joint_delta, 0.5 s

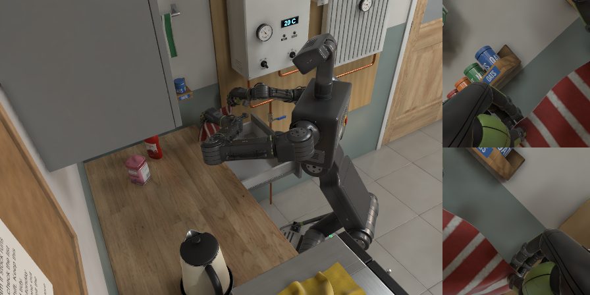R joints 35 40 -39 127 0 -88 54, 526 -218 1032, 45 -14 -88, 87 -14 47, 0, tips 15 45 122, 21 58 125, 4 57 125, -13 53 122, -27 55 109. L joints 82 21 -104 104 -7 -66 98, 581 -44 1031, 67 -17 -72, -67 27 -69, 0, tips 16 -43 123, 21 -57 125, 4 -56 126, -13 -51 122, -28 -52 110. Torso joints 465. Base. Camera -197 1170 2002, 40 -67 -62, -89 -44 -9

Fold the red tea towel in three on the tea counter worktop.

Rt502512495i499490496m500496498r500500500l500500500 Lt501485494i499511496m500505498r500499500l500499500 B500500467
